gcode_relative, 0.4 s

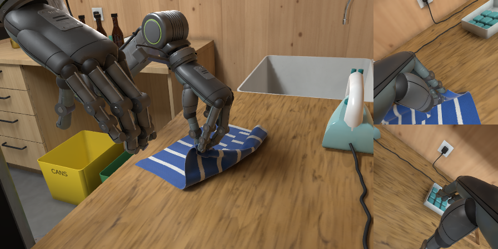R 679 -202 226, 0 0 -100, 100 0 0, 114, tips 18 -13 147, 25 124 148, 5 125 149, -15 125 145, -33 123 122. L 724 34 81, -5 -15 -99, -99 14 2, 0, tips 18 -45 148, 29 -58 149, 7 -58 150, -12 -51 66, -26 -50 60. Camera 961 -512 410, -40 81 -43, 91 41 -7

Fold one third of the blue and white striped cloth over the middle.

T1 G91 G1 X0.2 Y-0.6 Z-0.2
T2 G91 G1 X-10.9 Y-6.0 Z-25.2 A-6.4 B4.8 C9.5 S0.0
